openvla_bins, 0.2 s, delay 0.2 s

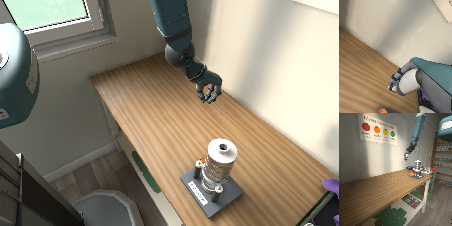R 127 -49 690, 0 69 72, 93 -26 25, 1, tips 16 38 124, 21 53 126, 4 55 125. Camera 718, 0 -69 -72

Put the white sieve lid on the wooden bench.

132 134 113 128 134 134 146 128 122 128 128 133 128 128 134 128
